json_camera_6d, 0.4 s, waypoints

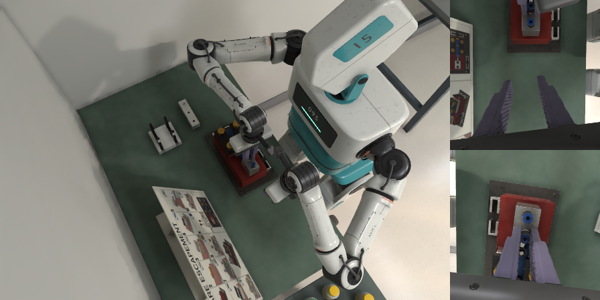R 81 24 1270, 1 43 90, -88 44 -20, 14. L 149 118 1140, -16 21 97, 80 -55 25, 40. Base. Camera 2118, -1 -42 -91
{"right": {"position": [0.081, 0.024, 1.270], "rotation": [0.482, 0.791, -0.377, -0.876, 0.440, -0.198], "gripper": 0.014}, "left": {"position": [0.149, 0.118, 1.140], "rotation": [-0.586, -0.806, 0.081, 0.795, -0.552, 0.249], "gripper": 0.040}, "base": [0.000, 0.000, 0.000]}

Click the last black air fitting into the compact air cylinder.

{"right": {"position": [0.080, 0.028, 1.274], "rotation": [0.482, 0.791, -0.377, -0.876, 0.440, -0.198], "gripper": 0.000}, "left": {"position": [0.149, 0.118, 1.140], "rotation": [-0.586, -0.806, 0.081, 0.795, -0.553, 0.249], "gripper": 0.040}, "base": [0.000, 0.000, 0.000]}
